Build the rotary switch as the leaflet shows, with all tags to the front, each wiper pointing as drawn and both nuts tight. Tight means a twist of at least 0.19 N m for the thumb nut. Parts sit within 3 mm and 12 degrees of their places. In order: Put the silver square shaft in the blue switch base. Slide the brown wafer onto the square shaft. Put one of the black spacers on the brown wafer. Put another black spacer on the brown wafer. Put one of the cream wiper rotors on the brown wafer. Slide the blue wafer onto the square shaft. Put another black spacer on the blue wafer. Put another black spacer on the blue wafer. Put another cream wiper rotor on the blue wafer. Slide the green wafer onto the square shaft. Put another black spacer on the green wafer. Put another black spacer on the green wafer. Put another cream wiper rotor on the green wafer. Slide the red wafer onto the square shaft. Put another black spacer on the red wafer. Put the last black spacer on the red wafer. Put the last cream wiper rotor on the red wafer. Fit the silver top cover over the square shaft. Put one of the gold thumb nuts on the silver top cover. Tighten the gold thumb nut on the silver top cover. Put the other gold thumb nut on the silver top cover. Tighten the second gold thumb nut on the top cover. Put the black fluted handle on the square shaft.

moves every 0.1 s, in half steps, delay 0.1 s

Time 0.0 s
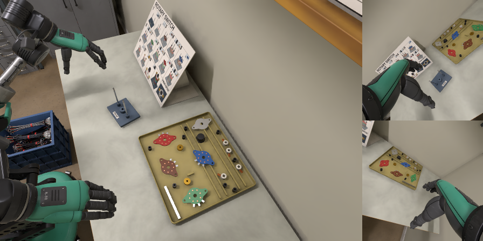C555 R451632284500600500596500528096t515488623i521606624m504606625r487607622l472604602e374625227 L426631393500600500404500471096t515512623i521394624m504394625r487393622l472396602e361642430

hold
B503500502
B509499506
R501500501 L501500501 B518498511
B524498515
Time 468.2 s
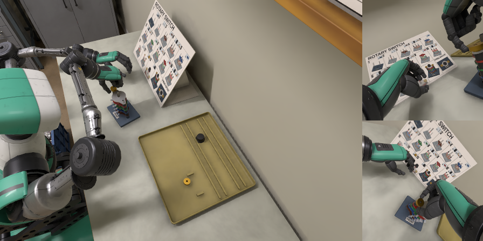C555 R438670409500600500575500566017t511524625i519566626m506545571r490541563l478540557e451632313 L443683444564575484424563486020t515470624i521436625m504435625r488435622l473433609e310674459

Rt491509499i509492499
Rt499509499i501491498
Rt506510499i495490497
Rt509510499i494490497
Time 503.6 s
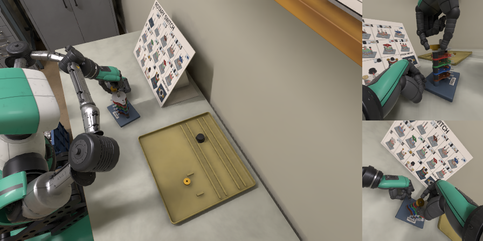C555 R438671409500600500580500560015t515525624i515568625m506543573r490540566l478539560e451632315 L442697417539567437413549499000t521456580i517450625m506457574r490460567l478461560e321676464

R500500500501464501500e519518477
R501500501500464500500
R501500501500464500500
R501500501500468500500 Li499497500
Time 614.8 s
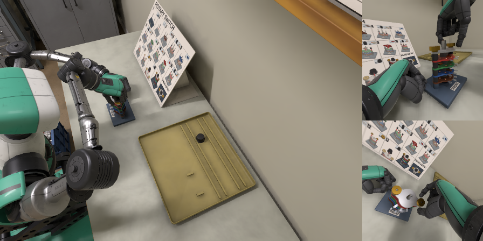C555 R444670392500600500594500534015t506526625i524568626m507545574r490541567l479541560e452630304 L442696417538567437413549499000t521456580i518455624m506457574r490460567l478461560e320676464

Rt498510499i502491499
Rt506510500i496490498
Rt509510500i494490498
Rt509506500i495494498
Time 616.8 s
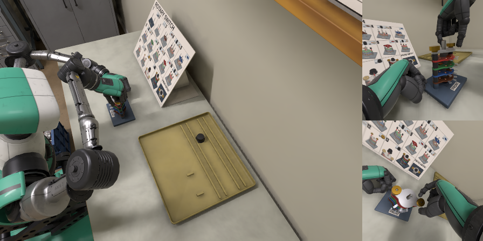C555 R444670392500600500594500534013t503528626i528566625m507545574r490541567l479541560e452630304 L442696417538567437413549499000t521456580i518455624m506457574r490460567l478461560e320676464

Rt503510499i498490498
Rt509511500i494489498
Rt510507501i495493499
Ri496495499
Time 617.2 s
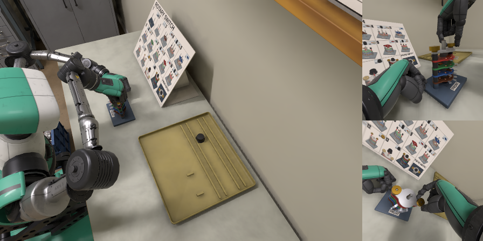C555 R444670392500600500594500534000t501536625i528557625m507545574r490541567l479541560e452630304 L442696417538567437413549499000t521456580i518455624m506457574r490460567l478461560e320676464

Rt509505499i496495498
Rt510505499i495496498
Rt511506498i494496497
Rt512507498i493495498
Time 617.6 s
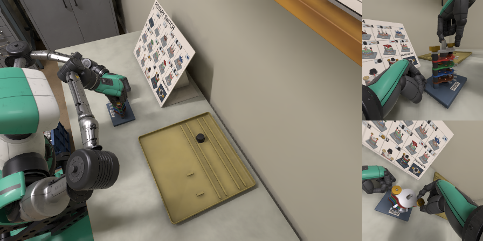C555 R444670392500600500594500534004t504533625i525560625m507545574r490541567l479541560e452630304 L442696417538567437413549499000t521456580i518455624m506457574r490460567l478461560e320676464

Rt512508497i494494497
Rt511509497i494493497
Rt510510497i497492497
Rt505499500i497502500
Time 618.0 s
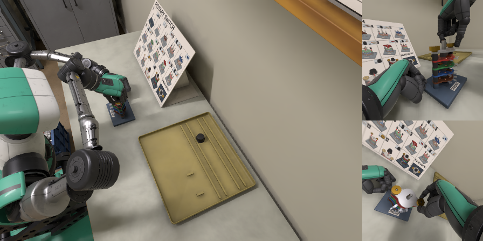C555 R444671392500600500594500534009t512530625i516563625m507545574r490541567l479541560e452630304 L442696417538567437413549499000t521456580i518455624m506457574r490460567l478461560e320676464

Rt503497500i499505501
Rt502495500i499506501
Rt498497500i502504500
Rt491499500i508501500
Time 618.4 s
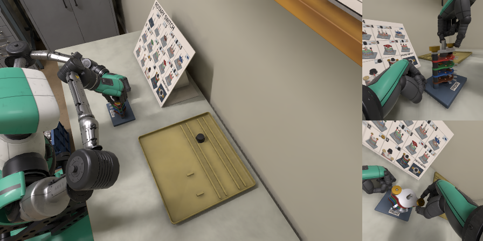C555 R444670392500600500594500534016t516526625i515568626m507545574r490541567l479541560e452630304 L442696417538567437413549499000t521456580i518455624m506457574r490460567l478461560e320676464

Rt485504500i514496500
Rt484508500i514493500
Rt491509499i508492499
Rt500510500i501491499
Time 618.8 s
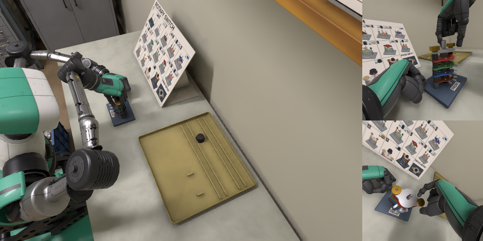C555 R444670392500600500594500534010t500529625i530564626m507545574r490541567l479541560e452630304 L442696417538567437413549499000t521456580i518455624m506457574r490460567l478461560e320676464

Rt507511500i495490498
Rt509510500i494490498
Rt509506500i496494498
Rt509505500i496495498
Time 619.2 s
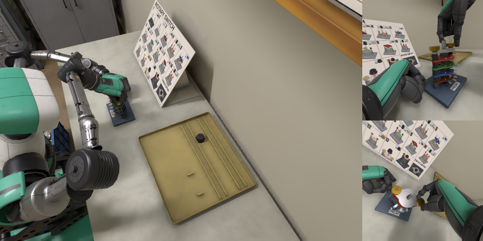C555 R444670392500600500594500534001t501536625i528558625m507545574r490541567l479541560e452630304 L442696417538567437413549499000t521456580i518455624m506457574r490460567l478461560e320676464

Rt510505499i495495497
Rt511505498i494495497
Rt511506498i493495498
Rt511507498i493494498
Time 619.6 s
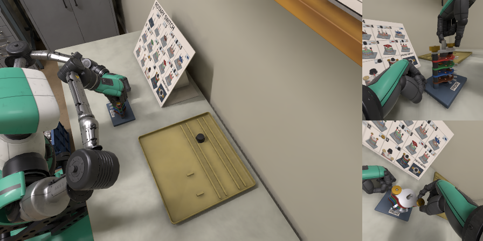C555 R444670392500600500594500534006t505532625i524561625m507545574r490541567l479541560e452630304 L442696417538567437413549499000t521456580i518455624m506457574r490460567l478461560e320676464

Rt511509498i494493498
hold
Rt508511497
Rt503499499i498503500
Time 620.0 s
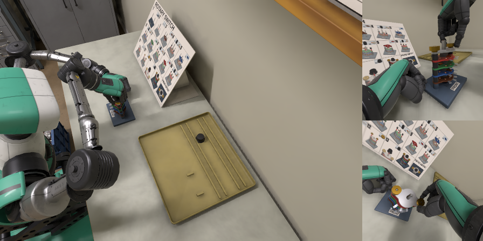C555 R444670392500600500594500534010t513529626i516563626m507545574r490541567l479541560e452630304 L442696417538567437413549499000t521456580i518455624m506457574r490460567l478461560e320676464

Rt503496499i499506500
Rt500496500
R500500500t494498500i505503500
Rt487502500i512498500
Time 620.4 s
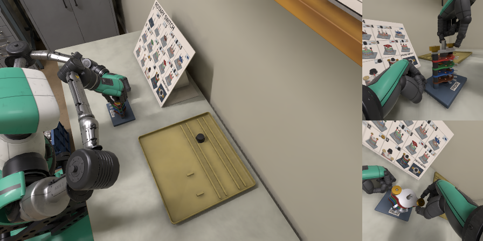C555 R444670392500600500594500534016t516526625i515569626m507545574r490541567l479541560e452630304 L442696417538567437413549499000t521456580i518455624m506457574r490460567l478461560e320676464

Rt484506500i515494500
Rt488508499i511492499
Rt496509499i503492499
Rt505511499i497490498
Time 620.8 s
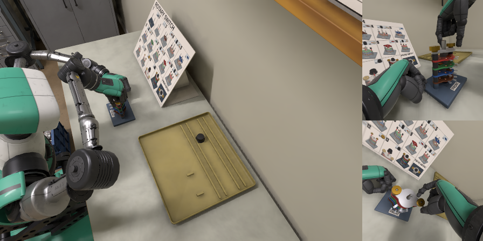C555 R444671392500600500594500534007t499531625i531562625m507545574r490541567l479541560e452631304 L442696417538567437413549499000t521456580i518455624m506457574r490460567l478461560e320676464

Rt508511500i494490498
Rt509507500i495494498
Rt509506500
Rt509505499i496495498
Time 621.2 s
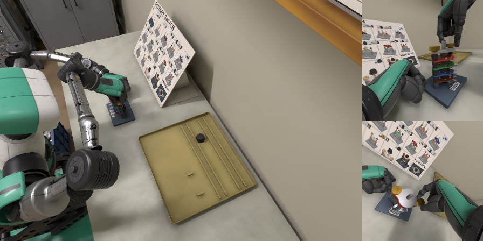C555 R444671392500600500594500534001t501535625i527558625m507545574r490541567l479541560e452630304 L442696417538567437413549499000t521456580i518455624m506457574r490460567l478461560e320676464

Rt510505499i495495498
Rt511506498i494496498
Rt512507498i494495498
Rt512508498i494494498
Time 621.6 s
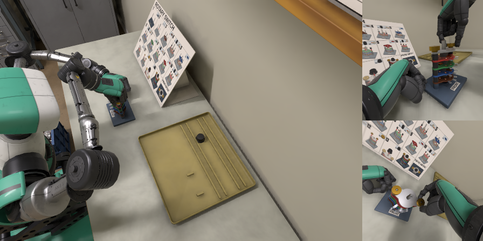C555 R444671392500600500594500534006t505532625i522561625m507545574r490541567l479541560e452631304 L442696417538567437413549499000t521456580i518455624m506457574r490460567l478461560e320676464

Rt512509498i495493498
hold
Rt507499500i498503500
Rt506496500i499505500
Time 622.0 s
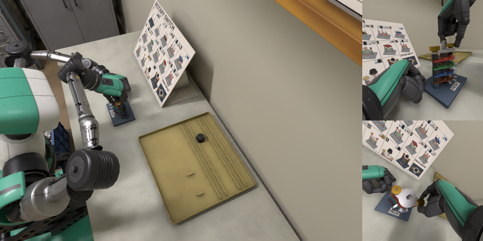C555 R444671392500600500594500534009t511530625i516563626m507545574r490541567l479541560e452631304 L442696417538567437413549499000t521456580i518455624m506457574r490460567l478461560e320676464

Rt505495500i499506500
Rt499497500i502504500
Rt490500500i509500500
Rt484505500i514496500
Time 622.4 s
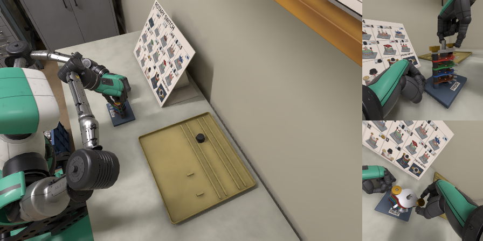C555 R444671392500600500594500534017t514525625i516569626m507545574r490541567l479541560e452631304 L442696417538567437413549499000t521456580i518455624m506457574r490460567l478461560e320676464

Rt485508499i514493500
Rt493509499i507492499
Rt502510499i500491498
Rt507511500i494489498
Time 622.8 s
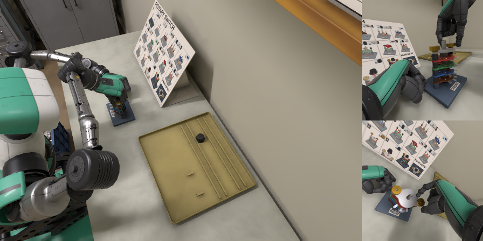C555 R444671392500600500594500534003t500534625i530560625m507545574r490541567l479541560e452631304 L442696417538567437413549499000t521456580i518455624m506457574r490460567l478461560e320676464

Rt509507500
Rt509506500i496495499
Ri496495498
Rt510506499i495495497
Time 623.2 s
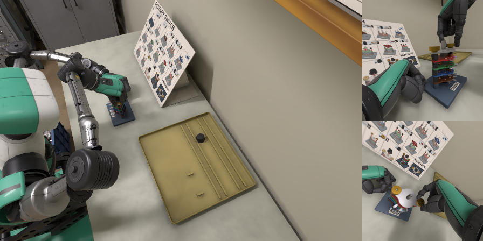C555 R444670392500600500594500534002t502535625i527558625m507545574r490541567l479541560e452630304 L442696417538567437413549499000t521456580i518455624m506457574r490460567l478461560e320676464

Rt511505498i494496497
Rt512506498i493496497
Rt513506498i493495498
Rt514507498i494494498
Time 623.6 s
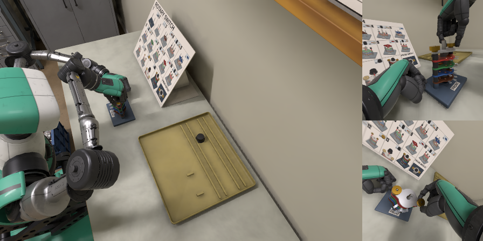C555 R444671392500600500594500534006t504532624i521561625m507545574r490541567l479541560e452631304 L442696417538567437413549499000t521456580i518455624m506457574r490460567l478461560e320676464

Rt513508498
Rt510509498
Rt508505499i499496499
Rt505499500i498503500
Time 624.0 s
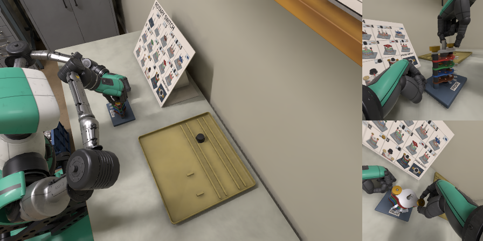C555 R444671392500600500594500534010t511529625i516563625m507545574r490541567l479541560e452631304 L442696417538567437413549499000t521456580i518455624m506457574r490460567l478461560e320676464

Rt505495500i498507500
Rt504496500
Rt501497500
Ri500501500
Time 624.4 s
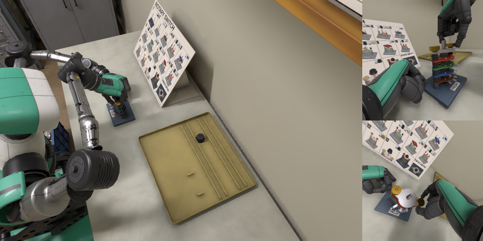C555 R444671392500600500594500534017t516525625i514569625m507545574r490541567l479541560e452631304 L442696417538567437413549499000t521456580i518455624m506457574r490460567l478461560e320676464

Rt499500500i501500500
Rt500501500i500499500
Rt499500500r500499500
Rm500499500l500499500
Rr500499499
L500502500
L500508500
Ri500501500 L499512499
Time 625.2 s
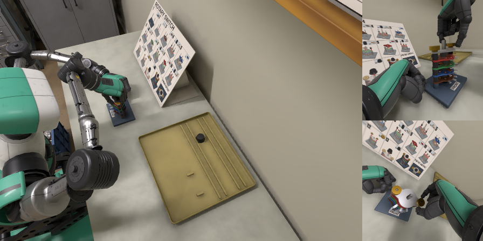C555 R444671392500600500594500534017t515525625i515569625m507544574r490540566l479540560e452630304 L442697417538567437413549499000t521456580i518455624m506457574r490460567l478461560e320676464

L499514499
L500514500i500498501
Li500498501
Li500498501
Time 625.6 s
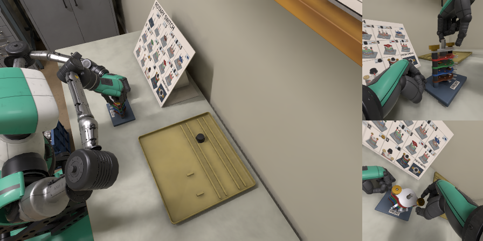C555 R444670392500600500594500534017t515525625i515569625m507544574r490540566l479540560e452630304 L442697417539567437413550499000t521456580i518453624m506457574r490460567l478461560e320676463

hold
hold
hold
Li499500500
hold
hold
Li499500500
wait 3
R501500501500496500500t500497499i500502500
R501498501500492500500i500503500 L504512498
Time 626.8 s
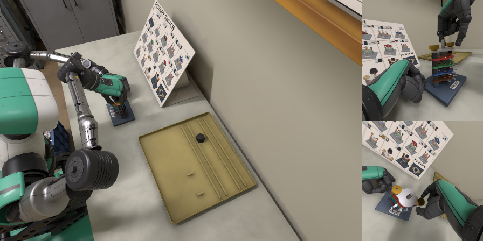C555 R444670392500600500594500534017t515525625i515569625m507544574r490540566l479540560e452631304 L441697417539567437413550499000t521456580i517452625m506457574r490460567l478461560e320676463

R503496500500486500500t500497500e501500487
R503494500500482500500e502502483
R503490500500476500500e505506480
R503490500500474500500
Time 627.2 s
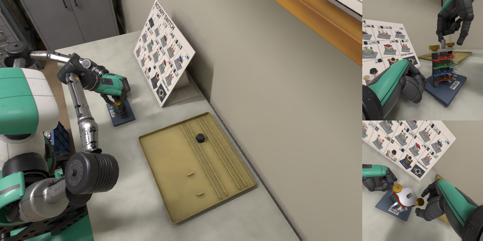C555 R444670392500600500591500542022t515521624i515572625m507544574r490540566l479540560e453631302 L442697417539567437413550499000t521456580i517452625m506457574r490460567l478461560e320676463

R503490500500476500500
R500494500500480500500
R500496500500484500500
R503498500499490501500
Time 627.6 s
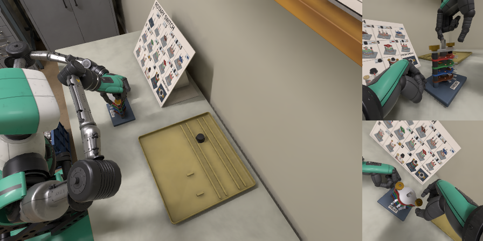C555 R444668392501600500582500557022t515521625i515572625m507544574r490540566l479540560e454633299 L442697417539567437413550499000t521456580i517452624m506457574r490460567l478461560e320676463

R503498500499494501500
hold
L501514499
hold
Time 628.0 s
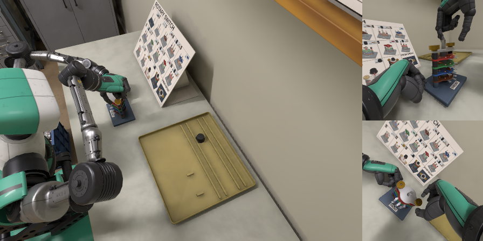C555 R444667392500600499579500561022t515521625i515572625m507544574r490540566l479540560e455634298 L442697417539567437413550499000t521456580i517452624m506457574r490460567l478461560e320676463

hold
L504514498
hold
R504502501
hold
R504502501
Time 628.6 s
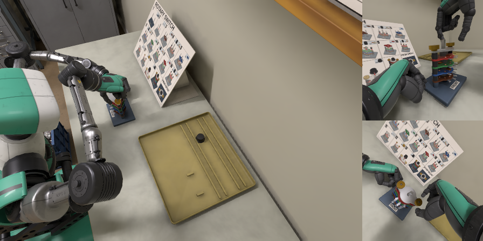C555 R444667392500600500579500561022t515521625i515572625m507544574r490540566l479540560e455634298 L442697417539567437413550499000t521456580i517452625m506457574r490460567l478461560e320676463

R504502501
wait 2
Rt500499500i500502501m499500501
Rt500492501i501510502m499501511
Rt500480501i503520501m498513533
Rt500472499i506527499m497541547
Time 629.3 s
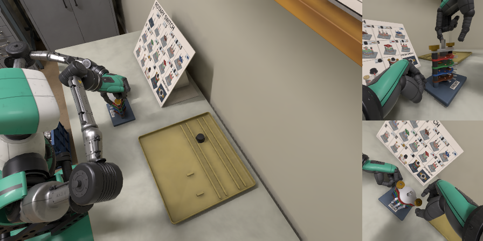C555 R444667392500600500579500561025t515520625i515576626m506543577r490540566l479540560e455634298 L442697417539567437413550499000t521456580i517452625m506457574r490460567l478461560e320676463

Rt501474497i507523497m498553539
Ri506514497m502550518
Rm503528503
Rm502513499
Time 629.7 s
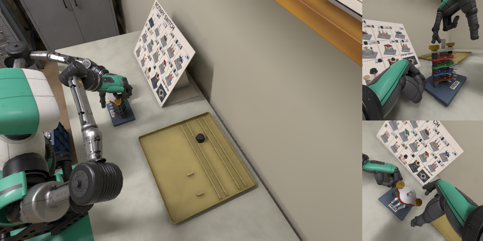C555 R444667392500600500579500561093t515490623i522602625m504594626r490540566l479540560e455634298 L442697417539567437413550499000t521456580i517452625m506457574r490460567l478461560e320676463

Rt500499500
hold
Rt500512502i501497500m500494500
Rt500517502i501491500m500488500
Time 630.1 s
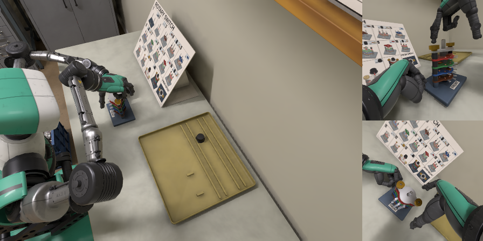C555 R444667392500600500579500561096t515487623i523602625m506606625r490540566l479540560e455634298 L442697417539567437413550499000t521456580i517452625m506457574r490460567l478461560e320676463

Ri500491500m500488500
Rt499511500m500488500
Rt499510500i500494499m500488500
Rt500511499i500491499m500488500
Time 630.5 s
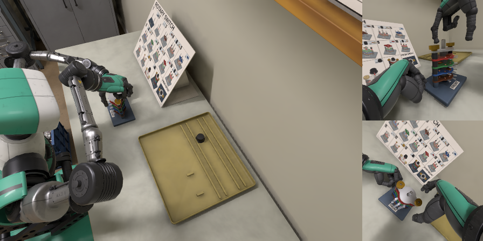C555 R444667392500600500579500561071t515506625i523592626m506591625r490540566l479540560e455634298 L442697417539567437413550499000t521456580i517452625m506457574r490460567l478461560e320676463

Rt500511500i500490500m500488500
Rt500510500i500489500m500488500
Rt500498500i500492500m500497500 Li499500499
Rt500502500i500497500m500499500r500500499l500500499
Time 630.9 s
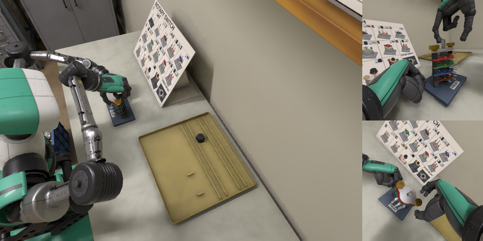C555 R444667392500600500579500561047t515517625i523581626m506578625r490540566l479540560e455634298 L442697417539567437413550499000t521456580i517452625m506457574r490460567l478461560e320676463

Rt500500499i500498500m500498500r500500501l500499500
Rt500504500i500495500m500495500r500500501 Li500500499
Rt501500500i500499500m500499500r500500501 Li500501499
Rt500505500i500497500m500499500r500500499l500500499 Li500502500
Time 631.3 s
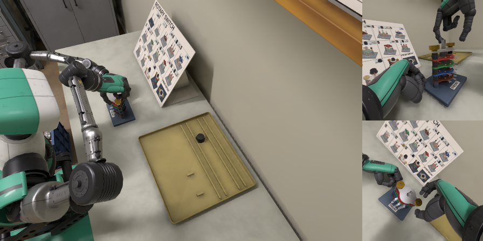C555 R444667392500600500579500561042t515518624i524576626m506574625r490540566l479539560e455634298 L442697417539567437413550499000t521456580i517451624m506457574r490460567l478461560e320676463

Rt500501500m500499500r500500499l500500499
Rt500502500
Rt500506499i500495499m500495499r500500498l500501498
Rt500501500i500499500m500499500r500500501l500500501 Li500504499
